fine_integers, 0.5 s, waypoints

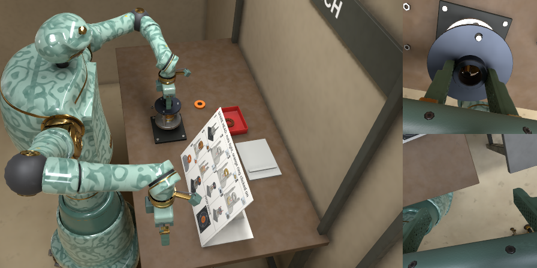R 330 -465 319, 0 0 -100, 0 -100 0, 110. L 380 178 166, -1 0 -100, 9 -100 0, 42. Base. Camera 322 -1011 1290, 12 66 -74, 99 -12 5
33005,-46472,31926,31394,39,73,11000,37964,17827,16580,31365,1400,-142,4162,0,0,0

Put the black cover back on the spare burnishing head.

32968,-46501,31932,31416,33,-26,11000,37981,17820,15881,31364,1549,-53,3151,4,-25,2
